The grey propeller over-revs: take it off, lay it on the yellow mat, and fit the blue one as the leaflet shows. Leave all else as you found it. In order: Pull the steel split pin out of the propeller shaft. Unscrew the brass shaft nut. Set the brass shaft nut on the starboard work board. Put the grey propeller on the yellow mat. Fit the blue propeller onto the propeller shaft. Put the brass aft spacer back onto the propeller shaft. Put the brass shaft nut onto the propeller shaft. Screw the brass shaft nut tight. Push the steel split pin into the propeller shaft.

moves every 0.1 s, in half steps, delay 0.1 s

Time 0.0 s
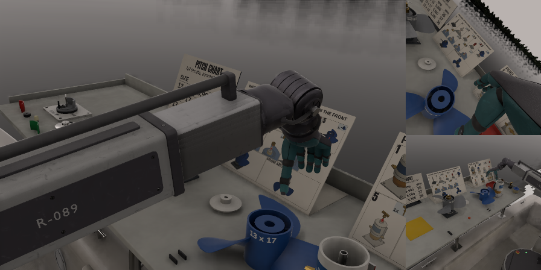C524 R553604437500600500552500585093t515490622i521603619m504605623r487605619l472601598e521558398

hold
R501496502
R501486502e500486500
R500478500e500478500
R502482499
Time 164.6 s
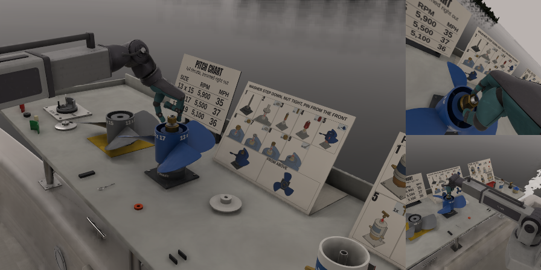C524 R481617546499600498593501536014t515523621i516573623m507532574r492528569l483530558e439568515

R502498499503390501500m499502507r499502506l500501507
R503498501503390501500m499503505l499501505
R504498501503390501500m500501503r500501502l500501503
R503498501503388503500m500501503l500501503
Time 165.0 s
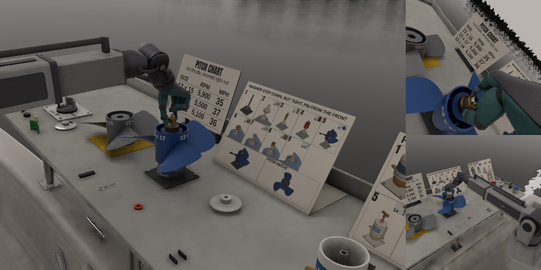C524 R481617546501600498538502592017t515522622i515573623m506535584r491530577l483531567e454568504

R503498501503390503500m500501502
R503500501501398504500t500502500i500493500l500501502
R503500503501436502500t500506500i501490499
R503500501501484502500
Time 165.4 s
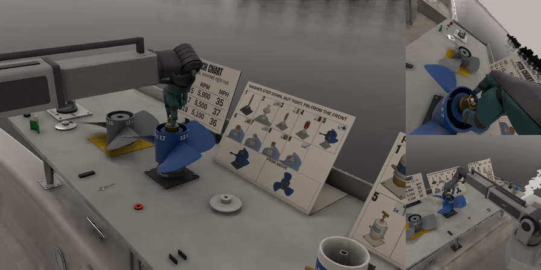C524 R481617546501600499460501592016t515522622i515571623m506536587r491531578l482532569e474568508

R500500500501542502500t500505500i500499500
R500500500501586502500t500504499i500497500
R500500500500608500500t502514496i502485497m500499496r500499497l500500498
R500500500500612500500t504523491i504474492m500498496r500499496l501499496
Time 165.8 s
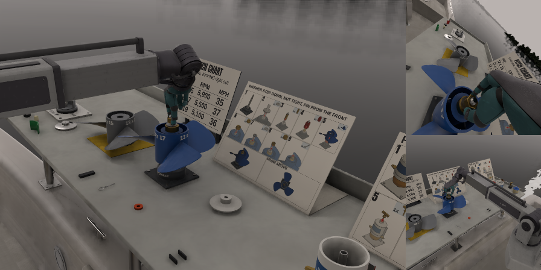C524 R481617546500600500482500598010t514527622i516567623m506536587r491531578l482532570e469568505

R500498500499610498500t504525490i504472491m500498496r500499496
R500498500499610498500t504526490i504470490m501498496r500499496l502499496
R498498501501610497500m501498496r500499496l501500496
R496498501499610496500t506525490m500499496r500499496l501500496
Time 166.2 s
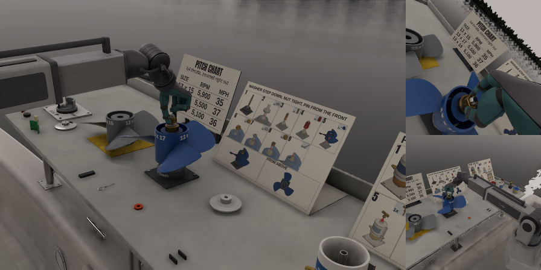C524 R481617546498600499559502581006t513529621i519565623m506534582r491530574l483531565e449568505

R498498501499610496500m500499496r500499496l501500496
R500498500499612498500t507524490i501471490m500499496r500499496l501500496
R500498500497610499500m500499496r500499496
R501498502497610499500i501470489m500499496r500499496l500500497
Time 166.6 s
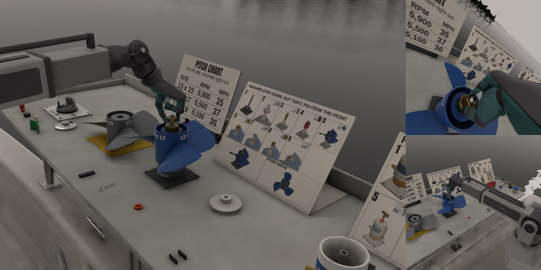C524 R481617545499600501599501511005t514530622i520566623m507533577r492529570l484531560e438568520

R499498504497610499500t507525490i498470489m500499496r500500496
R501498502497612499500
R499498503498612501500i504472490m500500497r500500497
R499498503498604501500t503520493i502479494m500501499r500500498
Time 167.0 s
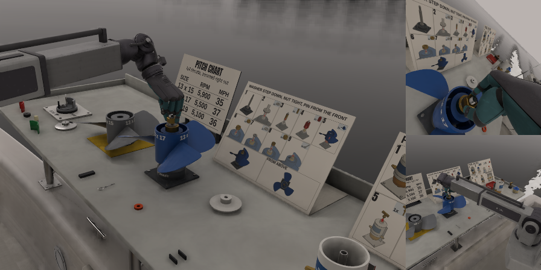C524 R481617545500600501577501436005t517529622i517565623m507531572r492528566l484531557e442568540

R499498503496564501500t500507498i501493499m500500501r500500499
R501498502496514501500t498500500i502500500r500500501
R501500502498458501500t499499500i501500500
R501500502501414502500t499499500i501500500
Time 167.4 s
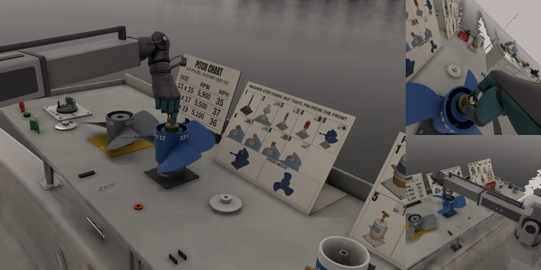C524 R481617546500600500539500408006t518528622i516567623m507532572r492528566l483531556e451568550

R500500500500394500500t499499500i501500500
R501500502500390500500t499497500i500502500
R501500502500390500500t499494500i500504500m500501504r500500503l500499504
R503500501502388499500t498495500i498504500m500502509l499500509
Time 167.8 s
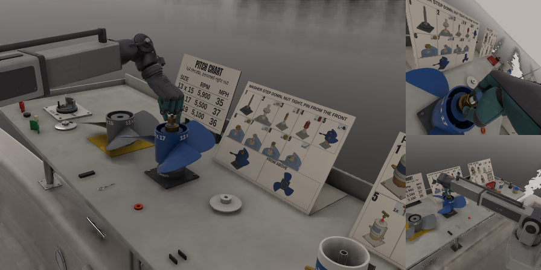C524 R481617546499600499590500455009t517527622i517570623m507532573r492528566l484531557e440568536

R500498500504388499500t498497500m500503509r499502506l499500506
R499498498504390499500t499500500i499500500m500502505r499502505l500500504
R501498497502390499500m500501503r500501504l500502507
R504498499503390501500i500499500m500501503r500501503
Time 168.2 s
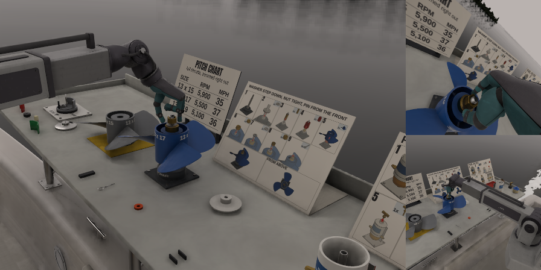C524 R481617546499600499593501536017t515522622i515574623m507534582r491529573l482530563e439568515

R504498499503390501500m499502505r500501503
R503498501503388501500r500501502
R503498501503390501500l500500502
R503500501503388503500l500500502
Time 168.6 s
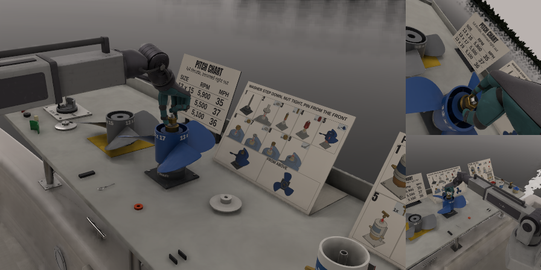C524 R481617546500600498539502592017t516523622i515573623m506536586r491531578l482532569e454568504

R502500499503388503500
R504500501501398504500
R503498501501436504500
R503498501501476502500
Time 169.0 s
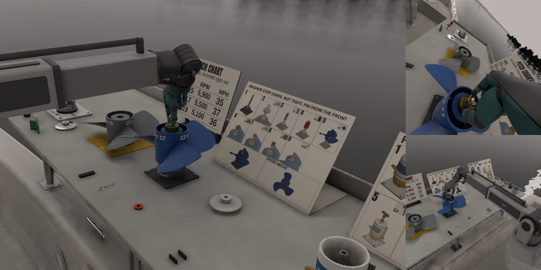C524 R481617545501600499461501592017t516523622i515573623m506536587r492531578l482532570e474568508

hold
hold
Rt500502500i500493500
R501500502500508500500t499505500i500490499
